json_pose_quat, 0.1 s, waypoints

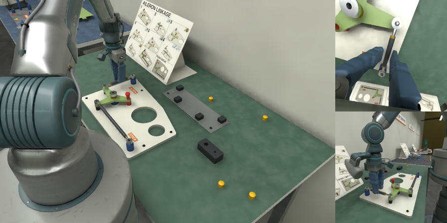R 440 516 56, 0 0 -100, 4 100 0, 21. Base. Camera -3 -411 684, 47 61 -64, 79 -62 -1
{"arm": {"position": [0.440, 0.516, 0.056], "rotation": [0.000, 0.022, 1.000, 0.001], "gripper": 0.021}, "base": [0.000, 0.000, 0.000]}

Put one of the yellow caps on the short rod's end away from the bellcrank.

{"arm": {"position": [0.442, 0.505, 0.075], "rotation": [-0.002, 0.028, 1.000, 0.001]}, "base": [0.000, -0.001, 0.000]}
